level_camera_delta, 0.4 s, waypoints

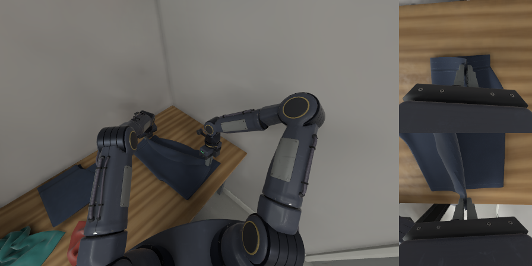R 46 674 400, -8 97 -21, 69 21 69, 6. L -332 720 612, -29 93 24, 76 7 64, 6. Base. Head -12 48. Camera 1602, 0 74 67, 100 0 0

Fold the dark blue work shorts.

R521540525496497503501 L509520510499499502501 B500500500 E500501
